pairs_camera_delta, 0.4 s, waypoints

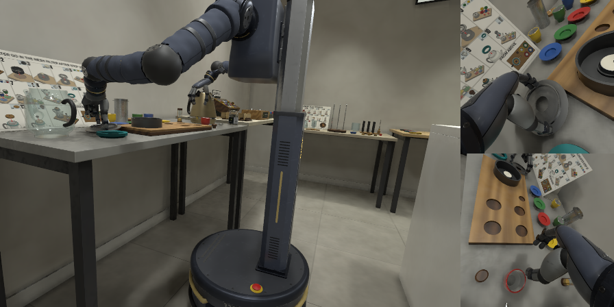R -167 -277 1370, -7 98 19, -86 4 -50, 50, tips 15 14 124, 24 79 125, 6 80 125, -10 40 66, -22 39 59. L -471 -109 939, -1 95 32, 58 26 -77, 87, tips 15 5 124, 24 -97 125, 6 -98 125, -10 -41 57, -22 -42 51. Base. Camera 931, 7 -98 -19

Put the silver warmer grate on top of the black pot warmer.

R: position x=-1 y=+0 z=+0 rotation rx=+0.0 ry=+0.1 rz=-0.2 grip=+1 thumb thumb_x=+0 thumb_y=+0 thumb_z=+0 index index_x=+0 index_y=+0 index_z=+0 middle middle_x=+0 middle_y=+0 middle_z=+0 ring ring_x=+0 ring_y=+0 ring_z=+0 little little_x=+0 little_y=+0 little_z=+0 | L: position x=+0 y=-4 z=-1 rotation rx=-0.1 ry=+0.1 rz=-0.2 grip=-15 thumb thumb_x=+1 thumb_y=-19 thumb_z=+2 index index_x=+0 index_y=+9 index_z=+2 middle middle_x=+0 middle_y=+8 middle_z=+0 ring ring_x=+0 ring_y=+0 ring_z=+0 little little_x=+0 little_y=+0 little_z=+0 | base forward=+0 left=+0 turn_left=+0.0
